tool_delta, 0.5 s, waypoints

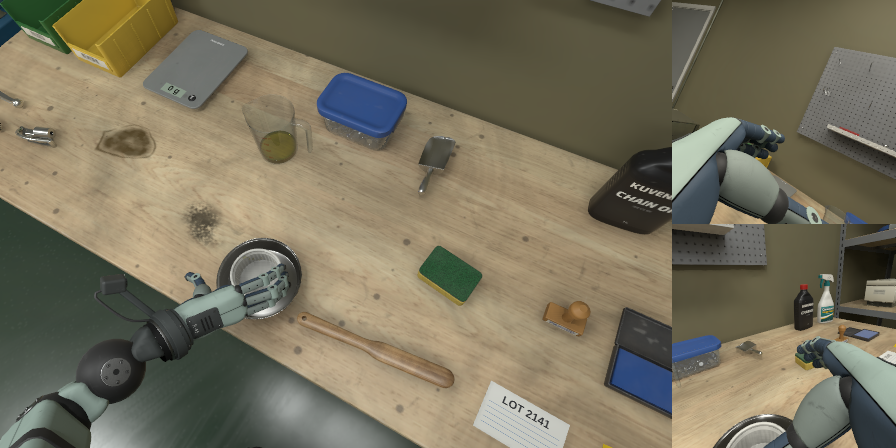R -166 571 218, 9 58 81, 99 -15 0, 81, tips 13 -30 90, 17 109 91, 4 110 91, -10 111 88. L -512 394 99, 84 10 53, 49 30 -82, 81, tips 13 10 103, 18 -89 104, 3 -89 105, -11 -90 102. Camera 732, -3 89 45, 100 4 0

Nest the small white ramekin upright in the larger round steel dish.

R501501496500500500500t500499499i500501499m500500500r500500500 L500500500500500500500
